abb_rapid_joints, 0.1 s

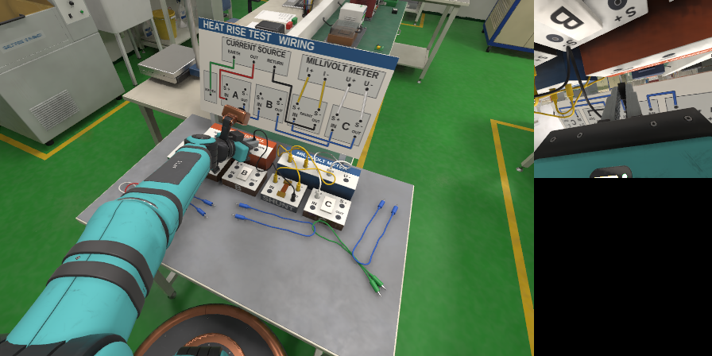R joints -13 -10 128 -84 35 103, 681 6 916, 80 -41 -44, 46 89 0, 11. Camera 67 -167 1484, 64 13 -76, 21 -98 2
MoveAbsJ [-12.5,-9.6,127.6,-83.9,35.5,102.6], vmax, fine, tool0;
g_MoveTo 11.5;

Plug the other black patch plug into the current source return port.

MoveAbsJ [-12.1,-9.2,127.8,-84.8,35.0,103.5], vmax, fine, tool0;
g_MoveTo 0.0;
